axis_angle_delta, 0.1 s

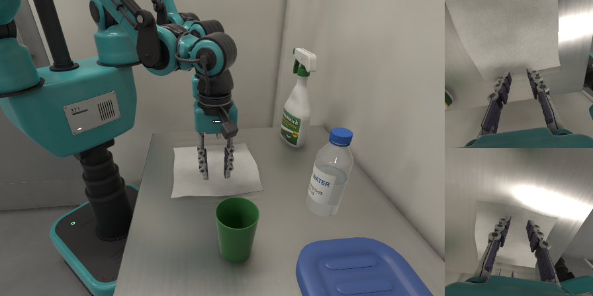R 638 6 61, 0 0 -100, -69 -72 0, 37. L 508 132 61, 0 0 -100, -69 -72 0, 37. Camera 954 -359 429, -53 65 -54, 78 63 0

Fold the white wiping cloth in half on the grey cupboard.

right position: 0.0 0.0 -1.5
left position: -0.1 0.0 -1.5
